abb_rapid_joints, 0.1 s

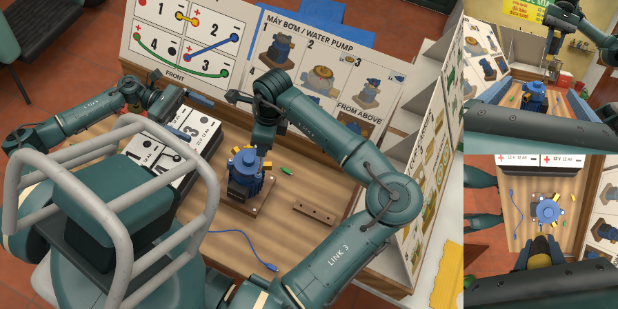R joints 115 24 -99 96 -67 88 146, 436 -61 309, 1 1 -100, 97 25 1, 29. L joints 38 50 -42 92 -32 63 -85, 464 129 244, 0 -100 -1, -100 0 1, 110. Torso joints 357. Base. Camera -98 -231 1163, 48 22 -85, 47 -88 3
T_ROB_R: MoveAbsJ [115.4,24.1,-99.4,96.1,-67.4,88.5,145.5], vmax, fine, tool0;
T_ROB_R: g_MoveTo 28.8;
T_ROB_L: MoveAbsJ [37.9,50.2,-42.3,91.8,-32.4,63.0,-85.4], vmax, fine, tool0;
T_ROB_L: g_MoveTo 109.7;
Set_torso [356.8];
Set_base [0.0,0.0,0.0];

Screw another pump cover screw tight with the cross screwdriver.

T_ROB_R: MoveAbsJ [114.7,23.8,-100.0,95.5,-67.4,88.0,146.8], vmax, fine, tool0;
T_ROB_R: g_MoveTo 0.1;
T_ROB_L: MoveAbsJ [38.0,50.1,-42.4,91.6,-32.5,63.1,-85.3], vmax, fine, tool0;
